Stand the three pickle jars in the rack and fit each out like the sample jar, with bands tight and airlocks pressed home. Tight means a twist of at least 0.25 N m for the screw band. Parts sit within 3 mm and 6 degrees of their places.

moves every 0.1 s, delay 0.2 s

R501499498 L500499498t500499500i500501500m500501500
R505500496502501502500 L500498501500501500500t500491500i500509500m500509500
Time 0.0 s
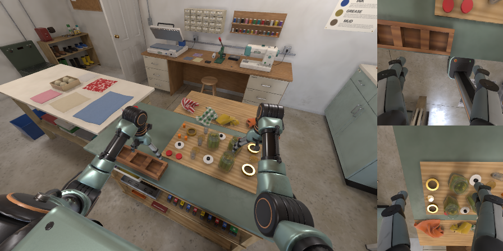C544 R572642351498600493409501541126t500425646i512574647m488574647e554603275 L448653356499600498591500459126t500575645i512426647m488426647e414620293

R511503492505504505500 L498498505500503500500t500488500i500512500m500512500
R520510482508507508500 L496497511501506501500t500489500i500511500m500511500
R527516470511509511500 L494495517501509501500t500492500i500511500m500511500
R526523456511509511500 L493494520501510501500t500494500i500511500m500511500
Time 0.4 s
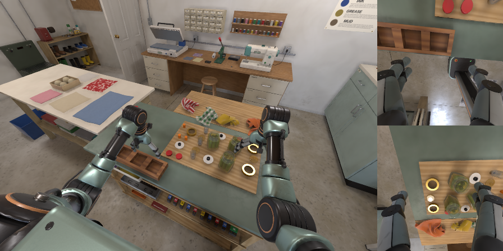C544 R575644349494600498411495544126t500425646i512574647m488574647e556605273 L448653358499600498590499456111t500565646i512437647m488437647e415620294

R521529444508508510500 L493493521501511501500t500494500i500509500m500509500
R512533439504506507500 L492494520501511500500t500494500i500504500m500504500
R504534439501505506500 L492494519501510500500t500495500i500499500m500499500
R498536437498504505500 L491495519500510501500t500495501i500508500m500508500
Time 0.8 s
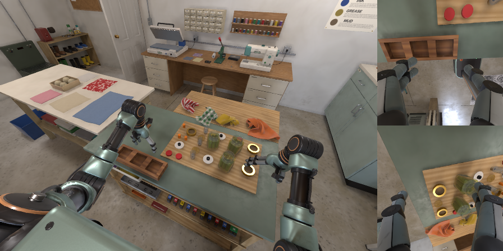C544 R584656327479597514419475554126t500425646i512574647m488574647e564627246 L443650369498600499581501441090t500556646i512449647m488449647e417616301

R496534438495503504500 L491495517500511501500t500500499i500502500m500502500
R493535438493503503500 L492494517501511500500t500497500i500503500m500503500
R490534441493504503500 L492493516501511500500t500483499i500511500m500511500
R489535442492504503500 L492492515500511501500t500499500i500498500m500498500
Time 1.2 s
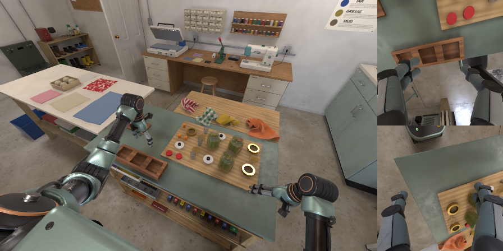C544 R582672300474596510424473559126t500425646i512574647m488574647e565634220 L439649377498600499571501429083t500552646i512452647m488452647e420612307

R489534442491504502500 L492492515500511501500
R489534441491504502500 L493493515500511500500
R490533441491505501500 L493493514500511500500
R489533439490506500500 L492492514500511500500
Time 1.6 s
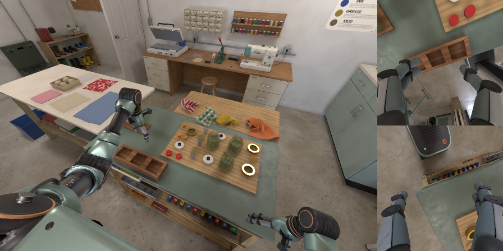C544 R576687275471596501429478567126t500425646i512574647m488574647e563634198 L435646384497600499558501419082t500550646i512451647m488451647e422608313

R489533438490506500500 L492492513500511500500
R490534438490507499500 L492492512500511500500
R492535439490507497500 L493492512500512500500
R493536439490507496500 L494492510500510500500
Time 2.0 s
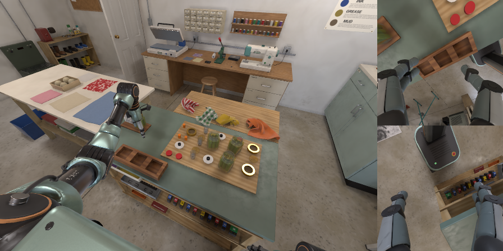C544 R571701249471595489436489576126t500425646i512574647m488574647e559629180 L431643391498600499544500410083t500551646i512450647m488450647e424603318

R494536441491507495500 L496494506500507499500
R495537441492507494500 L498496502500504500500
R497538441494507492500 L499498500
R498540443496506490500
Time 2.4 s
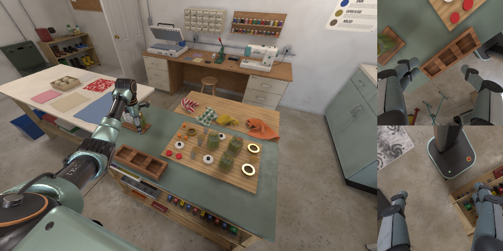C544 R568717224476595479444504583126t500425646i512574647m488574647e554623168 L429641395498600498533499406083t500551646i512450647m488450647e425599321

R498544446498506489500
R499538460500504490500
R501527475501502492500
R502515488502501495500
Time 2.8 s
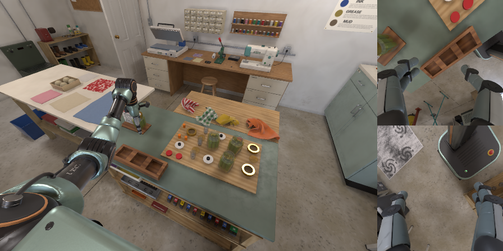C544 R568734202487596477452515587126t500425646i512574647m488574647e549620164 L429641395498600499533499406083t500551646i512450647m488450647e426599321

R501506496
R500501499500500499500
hold
hold
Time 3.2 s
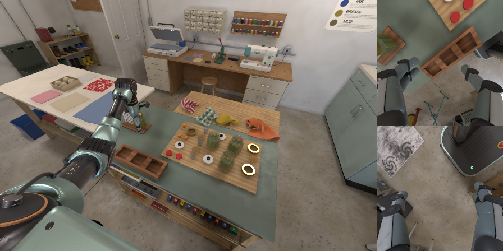C544 R568738199492597478454516587126t500425646i512574647m488574647e547620164 L429641395498600499533499406083t500551646i512450647m488450647e426599321

hold
hold
L500498499
L500497498
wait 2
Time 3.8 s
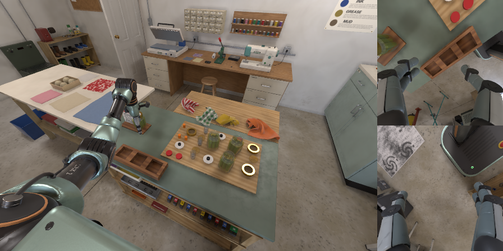C544 R568738199492597478454516587126t500425646i512574647m488574647e547620164 L429641395498600498533499406083t500551646i512450647m488450647e425599321

hold
B502498495
B506493483
B512485467
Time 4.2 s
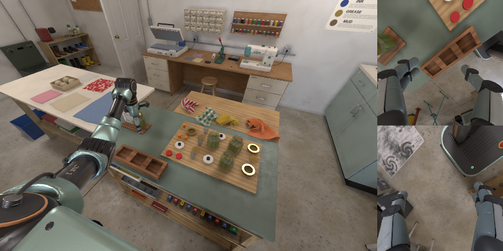C544 R568738199492597478454516587126t500425646i512574647m488574647e547620164 L429641395498600499533499406083t500551646i512450647m488450647e425599321

B518478452
B523472439
B525470432
B525468430
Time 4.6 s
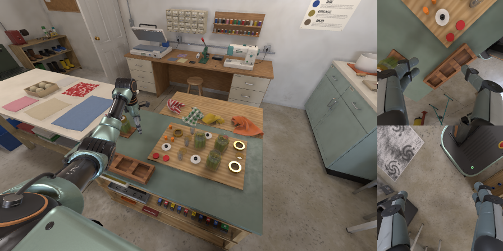C544 R569738199492597478454516587126t500425646i512574647m488574647e549620165 L430641395498600499533499406083t500551646i512450647m488450647e427599321

B524469431
R498499497 B522472437
B518477448
B514483462
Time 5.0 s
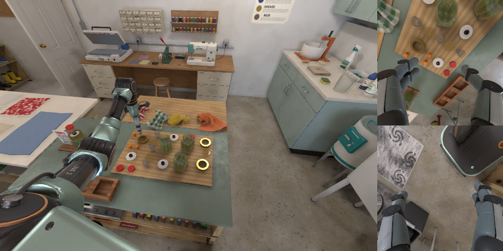C544 R567738199492597478454516587126t500425646i512574647m488574647e546620163 L429641394497600498533499406083t500551646i512450647m488450647e424599320

B507491480
hold
hold
hold
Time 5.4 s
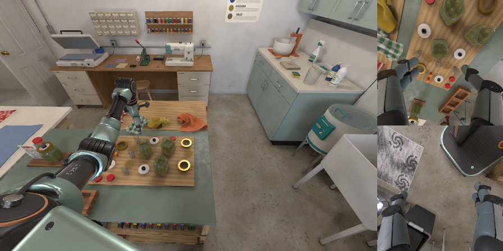C544 R567738199491597478454516587126t500425646i512574647m488574647e545620164 L428640394497600498533499406083t500551646i512450647m488450647e423599320

hold
hold
hold
hold
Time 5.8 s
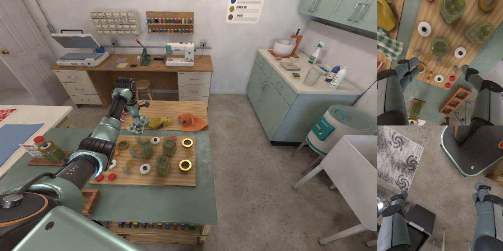C544 R568738199492597478454516587126t500425646i512574647m488574647e548620165 L429641395498600498533499406083t500551646i512450647m488450647e426599321

hold
hold
L499499498
hold
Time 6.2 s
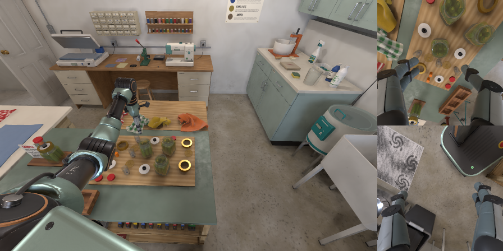C544 R568738199492597478454516587126t500425646i512574647m488574647e547620164 L429641395498600499533499406083t500551646i512450647m488450647e425599321

R501504500e500505500 L501503499e501504501
R501512500e500512500 L501510499e501511501
R500520499e500519501 L501518499e500519500
R500525499e500523503 L500524499e501522499
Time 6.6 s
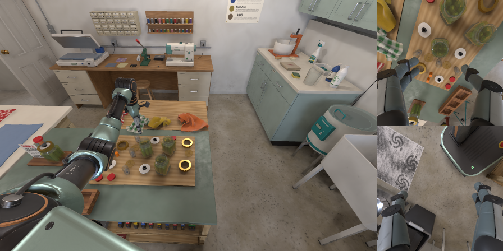C544 R568738199492597478454516587126t500425646i512574647m488574647e547620165 L429641395498600498533499406083t500551646i512450647m488450647e425599321

R500526499e500524503 L500526499e501523499
R500523499e500523502 L500523499e500522500
R500519499e500520499 L500518498e500521500
R500520499e500521500 L500519498e500521500
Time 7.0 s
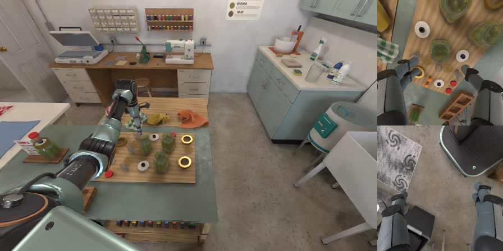C544 R568740199492597478454516587126t500425646i512574647m488574647e547621165 L429643395498600498533499406083t500551646i512450647m488450647e426600321

R500520499e500521500 L500519498e500520500
R500520499e500521500 L500519499e501520501
R500515499e500518496 L500514499e500519501
R500508499e500511496 L500507499e500512501
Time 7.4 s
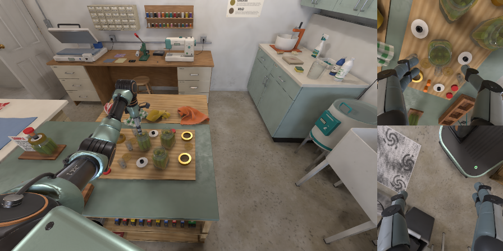C544 R568740199492597478454516587126t500425646i512574647m488574647e547621165 L429642395498600498533499406083t500551646i512450647m488450647e426600321

hold
hold
hold
hold
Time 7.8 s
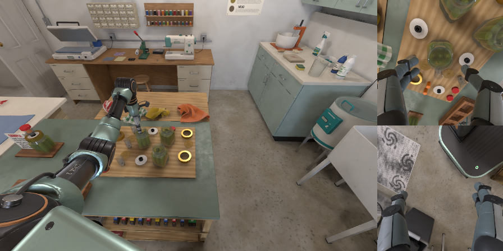C544 R568738199492597478454516587126t500425646i512574647m488574647e547620164 L429641395498600499533499406083t500551646i512450647m488450647e425599321

L501515500
L501529501501501499500
L502530500
L501521500
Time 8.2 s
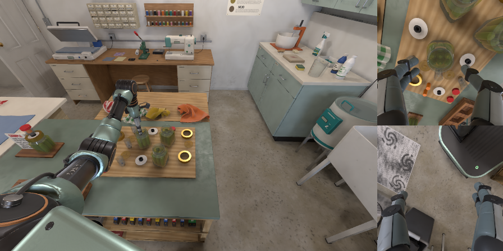C544 R568738199492597478454516587126t500425646i512574647m488574647e547620165 L429645395498600498533499406083t500551646i512450647m488450647e426600321

L501511499
hold
hold
hold
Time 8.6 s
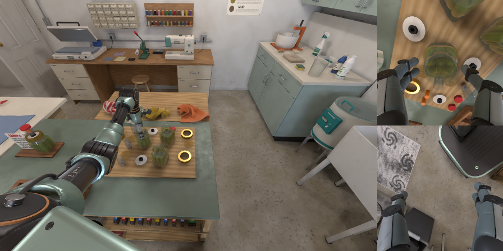C544 R568738199492597478454516587126t500425646i512574647m488574647e547620164 L430653395499600499532500405083t500551646i512450647m488450647e427602320

Lt500496500i500503500m500503500
Lt500488500i500511500m500511500
hold
Lt500492500i500511500m500511500
Lt500505500i500505500m500505500
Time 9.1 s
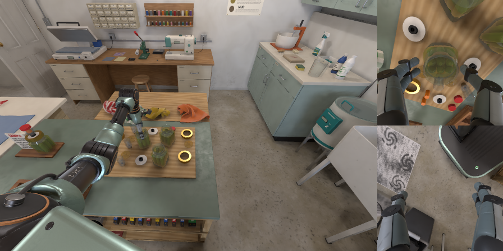C544 R568738199492597478454516587126t500425646i512574647m488574647e547620164 L430653395499600499532500405070t500544646i512456647m488456647e427602320

Lt500499499i500504499m500504499
Lt500486498i500511498m500511498
Lt500471493i500521495m500521495
Lt500471493i500521495m500521495
